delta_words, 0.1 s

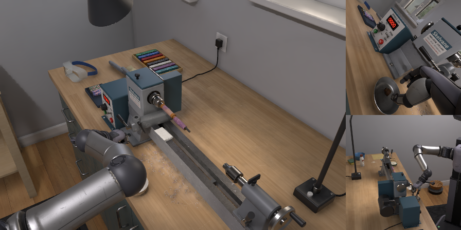R -188 763 817, 14 96 22, 53 -26 81, 18, tips 13 18 105, 13 60 105, 6 37 61, -8 34 55. Camera 817, 0 60 80, 100 0 0

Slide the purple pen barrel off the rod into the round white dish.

R right 9 up 49 near 28 cw 3 tipright 1 close 1t499500500i500501500m500500500r500500500
